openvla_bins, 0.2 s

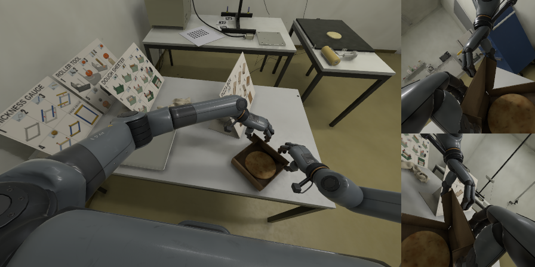R 340 102 623, -2 28 96, -6 -96 28, 47, tips 15 12 124, 26 75 125, 6 75 125, -15 71 121. L 259 21 678, 32 61 72, -91 0 40, 47, tips 15 -12 124, 26 -76 125, 6 -76 124, -15 -71 121. Base. Camera 1443, 0 -58 -82

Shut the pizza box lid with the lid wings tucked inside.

122 136 130 133 129 128 85 129 130 128 128 127 128 128 128 128 128 128 128 121 136 131 127 133 126 83 128 127 127 128 129 128 128 129 128 128 128 128 128 128 128
